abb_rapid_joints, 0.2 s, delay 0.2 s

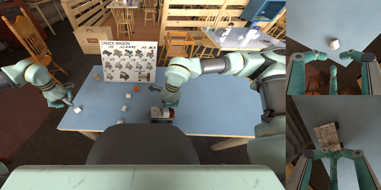R joints 96 35 -97 129 -120 101 -71, 372 -122 838, 0 0 -100, 68 -73 0, 0, tips 0 -6 132, 6 4 132, -5 4 132. L joints 107 75 -118 109 -117 93 -114, 408 442 803, 0 0 -100, -48 -87 0, 35, tips 0 26 133, 21 -12 132, -22 -13 133. Torso joints 254. Base. Head 0 52. Camera 100 2 1282, 62 0 -79, 0 -100 0
T_ROB_R: MoveAbsJ [95.5,35.0,-97.4,128.8,-120.3,100.7,-70.7], vmax, fine, tool0;
T_ROB_R: g_MoveTo 0.0;
T_ROB_R: Set_thumb [0.0,-5.7,131.8];
T_ROB_R: Set_index [5.8,3.6,132.2];
T_ROB_R: Set_middle [-5.3,3.7,132.5];
T_ROB_L: MoveAbsJ [106.8,75.1,-117.6,108.8,-117.4,92.9,-114.0], vmax, fine, tool0;
T_ROB_L: g_MoveTo 34.6;
T_ROB_L: Set_thumb [0.0,25.6,132.9];
T_ROB_L: Set_index [21.5,-12.5,132.4];
T_ROB_L: Set_middle [-21.9,-12.8,132.8];
Set_torso [253.6];
Set_base [0.0,0.0,0.0];
Set_head [0.0,51.6];

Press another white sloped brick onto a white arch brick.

T_ROB_R: MoveAbsJ [98.2,38.7,-97.6,126.3,-117.6,101.2,-77.7], vmax, fine, tool0;
T_ROB_R: g_MoveTo 28.9;
T_ROB_R: Set_thumb [0.0,-24.3,133.1];
T_ROB_R: Set_index [22.1,12.6,132.5];
T_ROB_R: Set_middle [-21.6,12.8,132.8];
T_ROB_L: MoveAbsJ [106.8,75.1,-117.6,108.8,-117.5,92.9,-114.0], vmax, fine, tool0;
T_ROB_L: g_MoveTo 34.1;
T_ROB_L: Set_index [21.3,-13.0,132.4];
T_ROB_L: Set_middle [-21.9,-12.9,132.7];
Set_head [0.1,51.6];
